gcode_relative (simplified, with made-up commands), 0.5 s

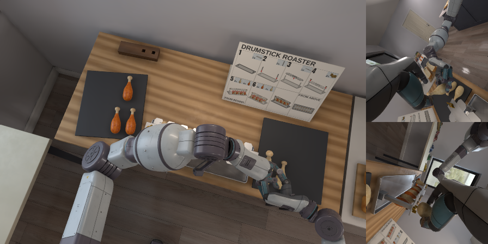R 607 -256 212, 84 46 -27, -48 88 2, 22, tips 22 28 153, 23 85 154, 9 56 79. L 602 -187 335, 35 -30 -89, 30 93 -20, 25, tips 21 -26 153, 22 -90 155, 9 -54 93. Base. Camera 418 12 1216, 27 8 -96, 28 -96 0

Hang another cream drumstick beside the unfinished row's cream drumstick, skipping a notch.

T1 G91 G1 X-22.0 Y47.6 Z26.6 A6.2 B-12.3 C5.3 S6.5
T2 G91 G1 X1.8 Y-1.4 Z-3.7 A0.0 B0.0 C0.0 S25.1
